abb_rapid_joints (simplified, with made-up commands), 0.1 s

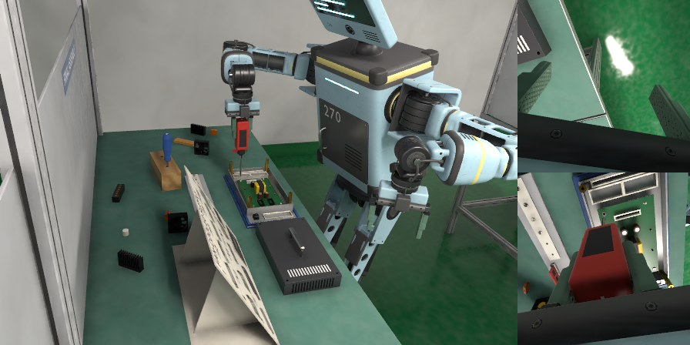R joints 107 46 -91 120 96 -90 -2, 381 -178 213, -1 1 -100, -97 23 2, 42. L joints 109 102 -96 133 89 -91 79, 262 451 184, 1 1 -100, -74 68 0, 110. Torso joints 500. Base. Camera 1036 1076 806, -45 -76 -46, -88 48 6
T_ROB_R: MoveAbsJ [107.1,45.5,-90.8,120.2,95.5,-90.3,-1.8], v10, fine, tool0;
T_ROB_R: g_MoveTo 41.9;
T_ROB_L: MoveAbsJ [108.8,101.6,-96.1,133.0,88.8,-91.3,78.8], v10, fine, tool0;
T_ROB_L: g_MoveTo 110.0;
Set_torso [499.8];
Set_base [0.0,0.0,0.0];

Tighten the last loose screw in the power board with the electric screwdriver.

T_ROB_R: MoveAbsJ [107.2,45.6,-90.8,120.4,95.6,-90.3,-1.1], v20, fine, tool0;
T_ROB_R: g_MoveTo 31.8;
T_ROB_L: MoveAbsJ [108.9,101.7,-96.1,133.1,88.8,-91.3,78.8], v10, fine, tool0;
Set_base [0.2,-0.3,0.0];
